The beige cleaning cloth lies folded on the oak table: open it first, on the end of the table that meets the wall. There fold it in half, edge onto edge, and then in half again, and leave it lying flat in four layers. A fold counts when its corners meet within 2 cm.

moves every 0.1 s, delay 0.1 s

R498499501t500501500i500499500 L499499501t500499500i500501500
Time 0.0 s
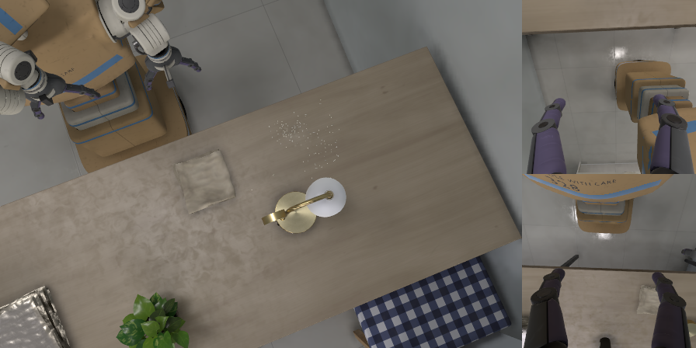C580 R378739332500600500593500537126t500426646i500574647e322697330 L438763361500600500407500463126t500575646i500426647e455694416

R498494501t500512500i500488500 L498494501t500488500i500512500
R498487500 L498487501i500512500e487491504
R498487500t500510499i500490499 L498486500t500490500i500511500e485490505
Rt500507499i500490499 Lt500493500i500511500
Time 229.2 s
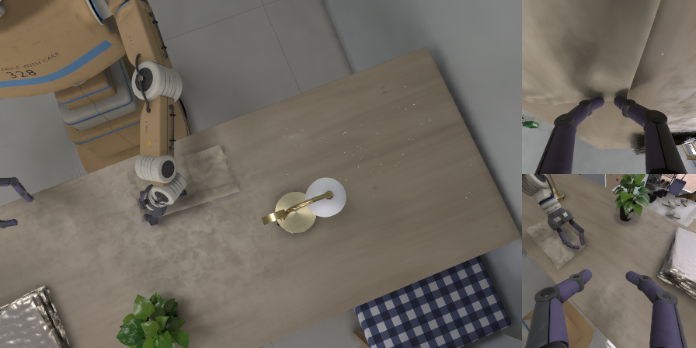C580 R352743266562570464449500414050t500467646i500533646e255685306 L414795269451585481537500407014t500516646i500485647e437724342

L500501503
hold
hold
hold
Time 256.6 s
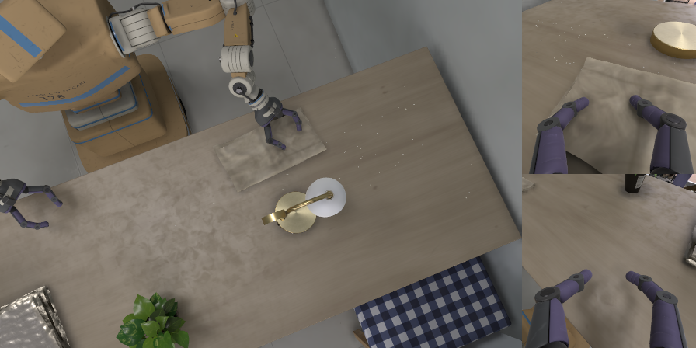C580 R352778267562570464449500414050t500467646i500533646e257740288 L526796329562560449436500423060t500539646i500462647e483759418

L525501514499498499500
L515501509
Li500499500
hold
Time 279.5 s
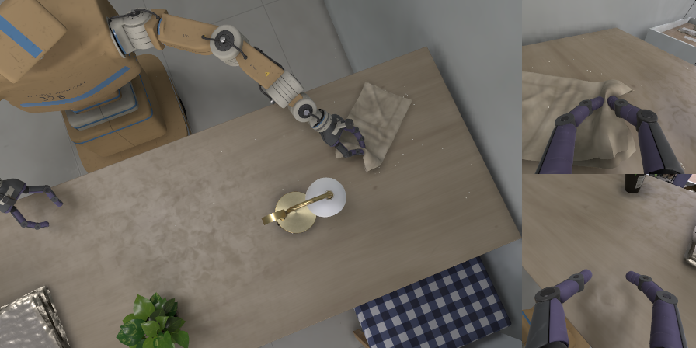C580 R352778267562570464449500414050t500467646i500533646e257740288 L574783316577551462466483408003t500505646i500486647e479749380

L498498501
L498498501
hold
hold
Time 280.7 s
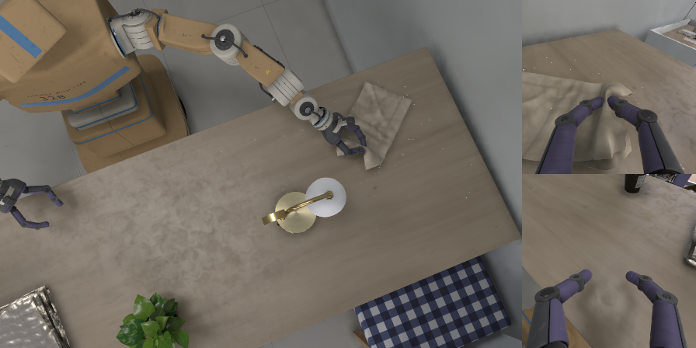C580 R352778267562570464449500414050t500467646i500533646e257740288 L574782316578551462466483407003t500505646i500486647e479749380

hold
hold
hold
hold
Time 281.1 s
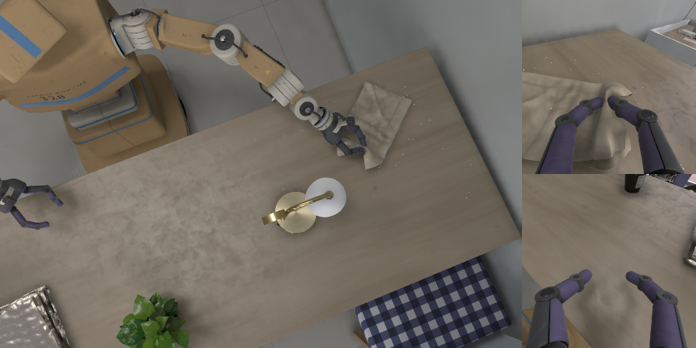C580 R352778267562570464449500414050t500467646i500533646e257740288 L574782316578551462466483407003t500505646i500486647e479749380

hold
hold
hold
hold
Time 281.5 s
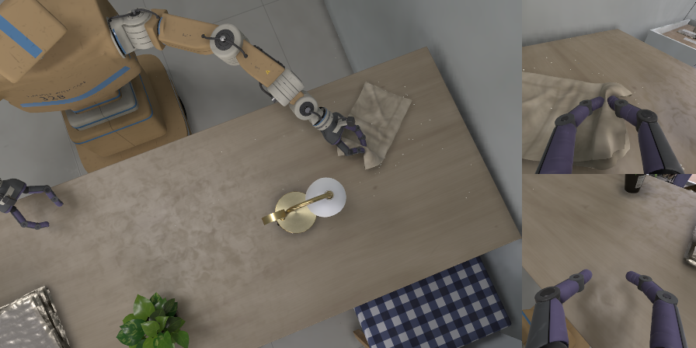C580 R352778267562570464449500414050t500467646i500533646e257740288 L574782316578551462466483407002t500505646i500486647e479749380

hold
hold
hold
hold
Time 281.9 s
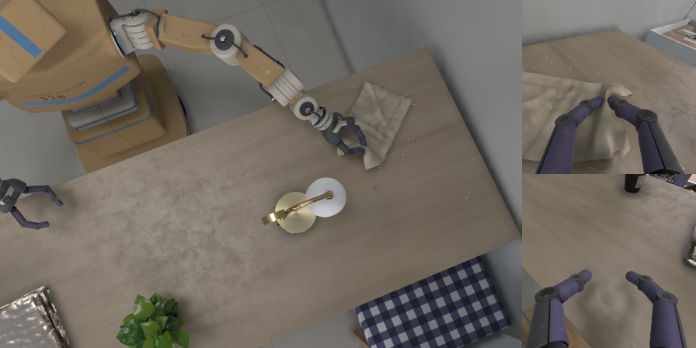C580 R352778267562570464449500414050t500467646i500533646e257740288 L574782316578551462466483407002t500505646i500486647e479749380

hold
hold
hold
hold
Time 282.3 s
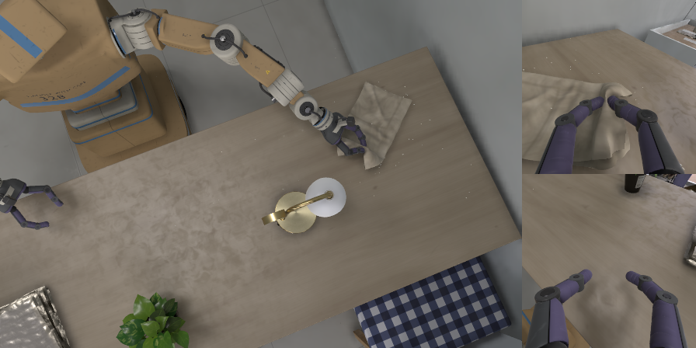C580 R352778267562570464449500414050t500467646i500533646e257740288 L574782316578551462466483407003t500505646i500486647e479749380

hold
hold
hold
L504492512496499501500
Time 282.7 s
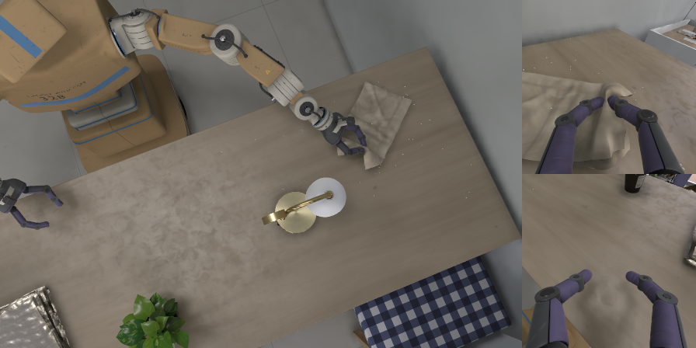C580 R352778267562570464449500414050t500467646i500533646e257740288 L574782316578551462466483407003t500505646i500486647e479749380

L509486523491497503500
L513484530490497504500
L513487530490497503500
L513491530491497503500
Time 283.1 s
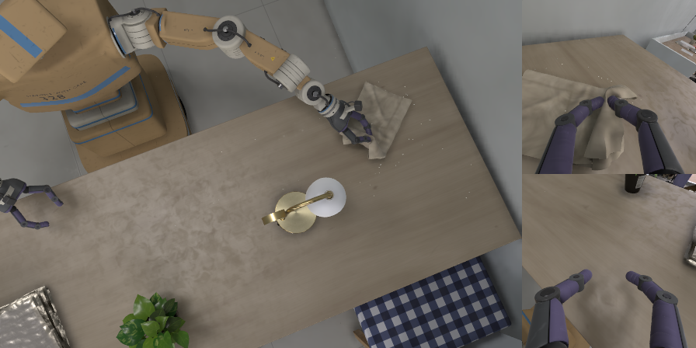C580 R352778267562570464449500414050t500467646i500533646e257740288 L579778326577549459471470409002t500505646i500486647e481749387

L514494531491497503500
L514497531491497503500
L513500531490497503500
L513503531490497503500
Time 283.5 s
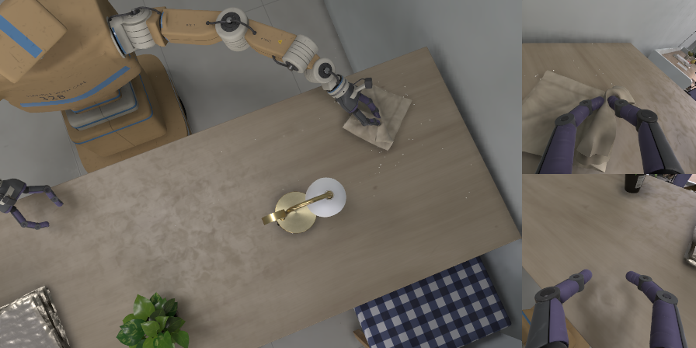C580 R352778267562570464449500414050t500467646i500533646e257740288 L586777338576547456476457413002t500505646i500486647e482751393

L513506531490497503500
L512511529489496503500
L511515526489496503500
L508516520490497503500i500521491
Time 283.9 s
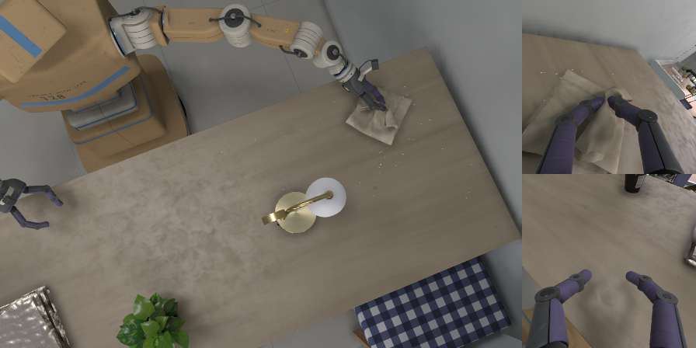C580 R352778267562570464449500414050t500467646i500533646e257741288 L591782350576544453483443419002t500505646i500486646e484756398

L505516515492498502500
L503516511492498501500
L502515509493498501500
L500508505
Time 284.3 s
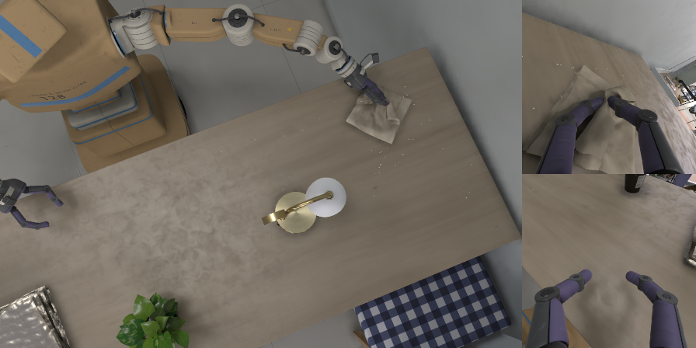C580 R352778267562570464449500414050t500467646i500533646e257741288 L594790355577541451487434426002t500505646i500486646e484761402

hold
L498498501
hold
hold
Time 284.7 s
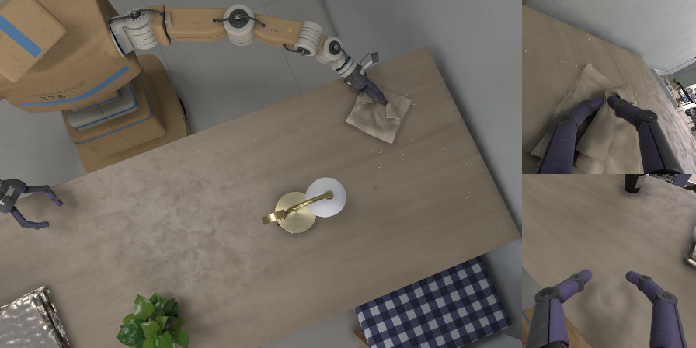C580 R352778267562570464449500414050t500467646i500533646e257741288 L594791355577541450487434426002t500505646i500486646e485762401

hold
hold
L497498500
L496498499
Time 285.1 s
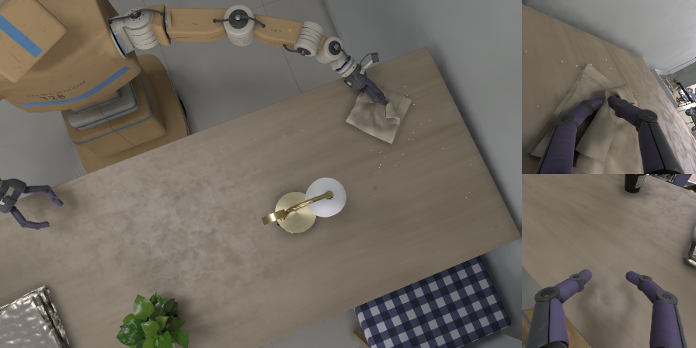C580 R352778267562570464449500414050t500467646i500533646e257741288 L594791355577541450487434426002t500505646i500486646e485762402

hold
hold
hold
hold
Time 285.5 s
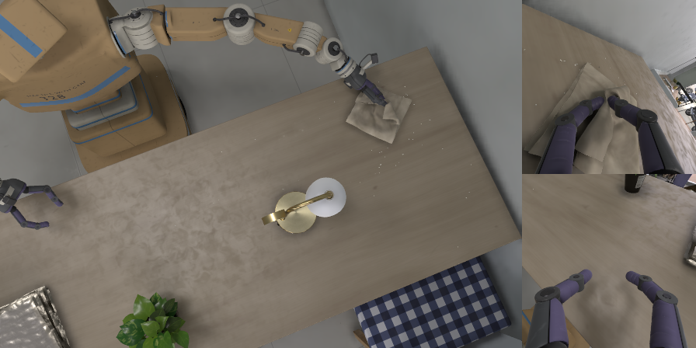C580 R352778267562570464449500414050t500467646i500533646e257741288 L594791354577541450487434426002t500505646i500486647e485762402

hold
hold
hold
hold
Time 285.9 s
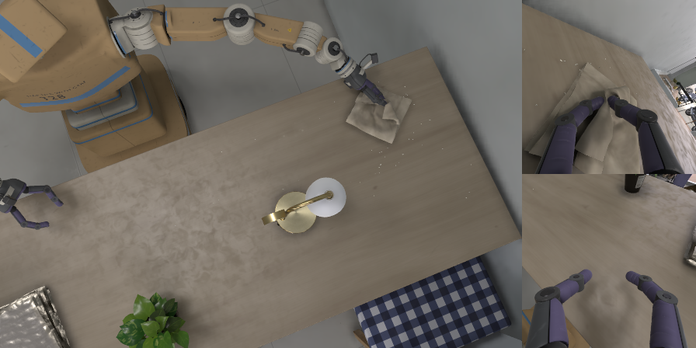C580 R352778267562570464449500414050t500467646i500533646e257741288 L594791355577541450487434426002t500505646i500486647e485762402

hold
hold
hold
hold
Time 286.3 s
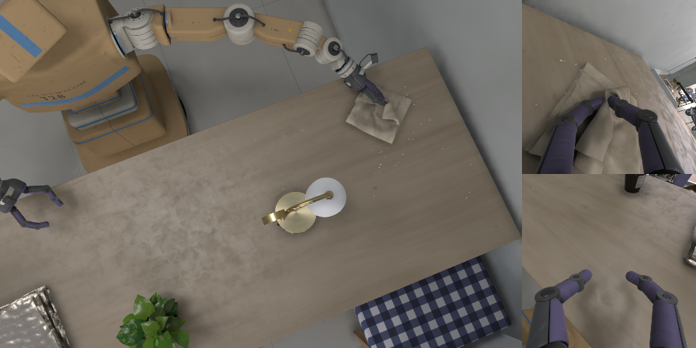C580 R352778267562570464449500414050t500467646i500533646e257741288 L594791355577541450487434426002t500505646i500486647e485762402

hold
hold
hold
hold
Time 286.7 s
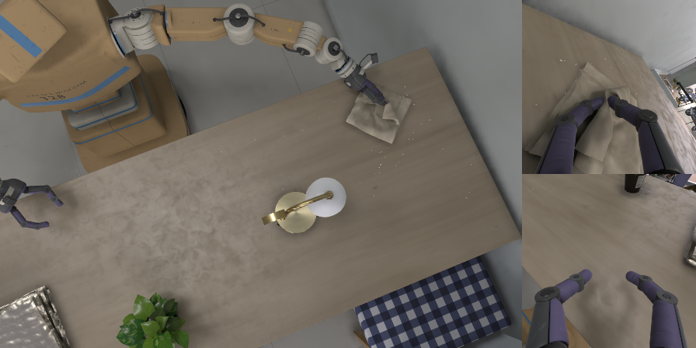C580 R352778267562570464449500414050t500467646i500533646e257741288 L594791355577541450487434426002t500505646i500486647e485762402

hold
hold
hold
hold
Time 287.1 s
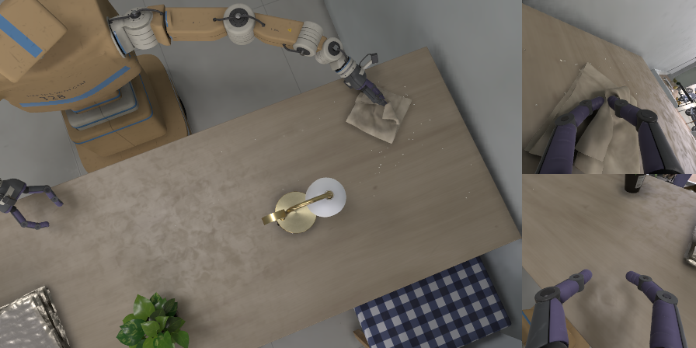C580 R352778267562570464449500414050t500467646i500533646e257741288 L594791355577541450487434426002t500505646i500486647e485762402

hold
hold
hold
hold
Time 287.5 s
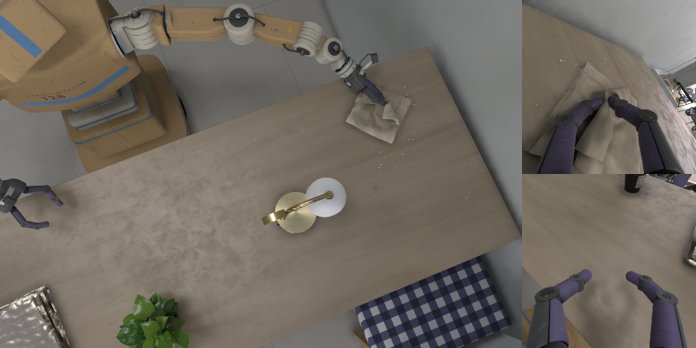C580 R352778267562570464449500414050t500467646i500533646e257741288 L594791355577541450487434426002t500505646i500486647e485762402

hold
hold
hold
hold
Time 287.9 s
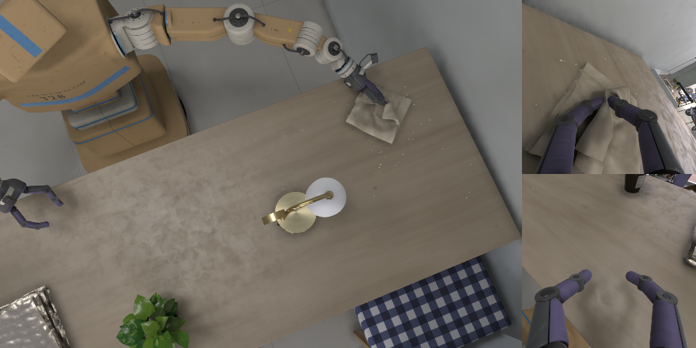C580 R352778267562570464449500414050t500467646i500533646e257741288 L594791355577541450487434426002t500505646i500486647e485762402

L498497501494497504500
L498496501488494507500
L497495500486493509500
L497495501486492509500
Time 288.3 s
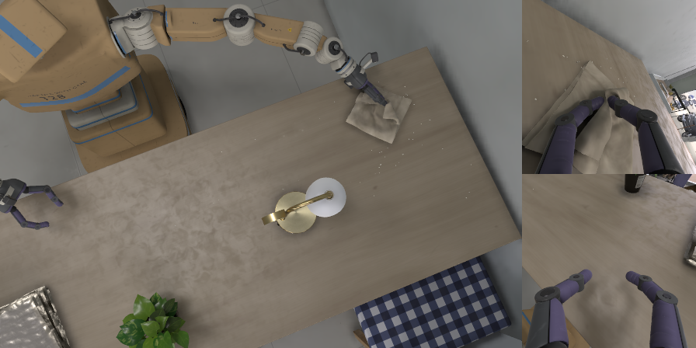C580 R352778267562570464449500414050t500467646i500533646e257741288 L594790355577541450498424435002t500505646i500486647e485762402

L498495500486492509500
L498496501486492509500
L497495500486493509500
L497495501486493509500
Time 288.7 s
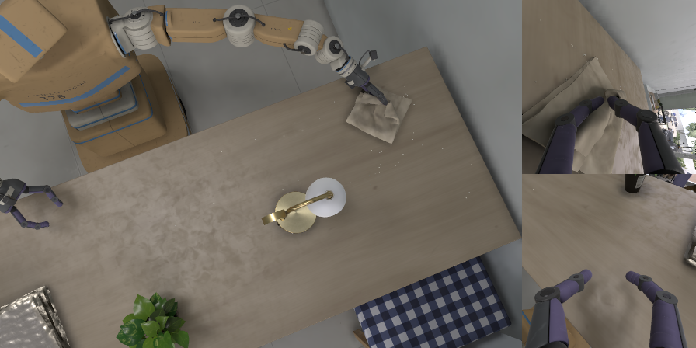C580 R352778267562570464449500414050t500467646i500533646e257741288 L594789355577541451515413453002t500505646i500486647e485762401

L497496500487493509500
L498496500487493508500
L498495501486492509500
L497496501487493508500
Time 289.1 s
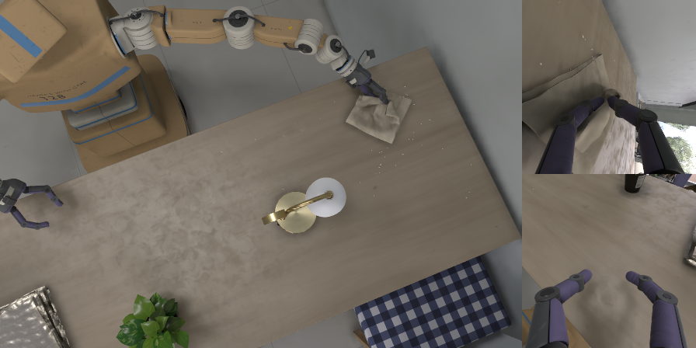C580 R352778267562570464449500414050t500467646i500533646e257741288 L594788355577541451531409473002t500505646i500486647e484761399

L497496500492496505500
hold
hold
hold
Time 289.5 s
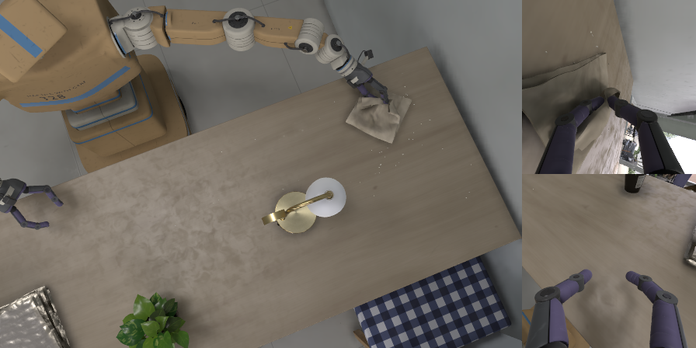C580 R352778267562570464449500414050t500467646i500533646e257741288 L594788354577541450536409480002t500505646i500486647e484761398

hold
hold
hold
L497498502
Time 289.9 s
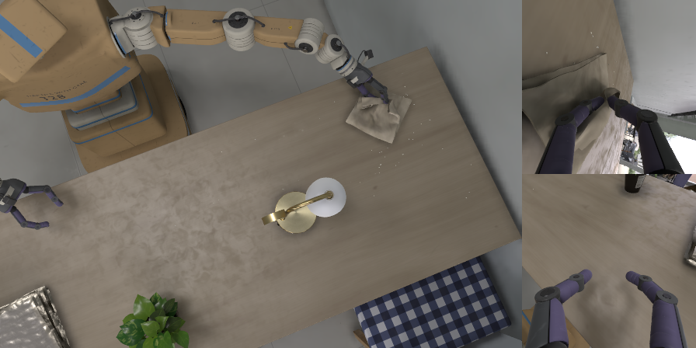C580 R352778267562570464449500414050t500467646i500533646e257741288 L594788354577541451536409480002t500505646i500486647e484761398

hold
hold
hold
hold
